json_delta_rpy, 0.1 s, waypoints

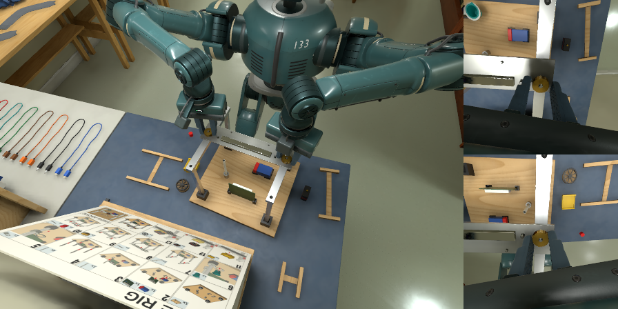R 420 -120 260, 0 0 -100, 16 -99 0, 24. L 442 103 259, -1 0 -100, 25 97 0, 30. Base. Camera 775 105 805, -47 -22 -86, -32 94 -6

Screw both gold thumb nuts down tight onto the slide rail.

{"right": {"position": {"x": -0.1, "y": -0.3, "z": 0.0}, "rotation": {"roll": 0.0, "pitch": 0.0, "yaw": 0.1}, "grip": 0.00}, "left": {"position": {"x": 0.1, "y": -0.1, "z": -0.2}, "rotation": {"roll": -0.1, "pitch": -0.6, "yaw": 14.9}, "grip": 0.00}, "base": {"forward": 0.0, "left": 0.3, "turn_left": 0.0}}
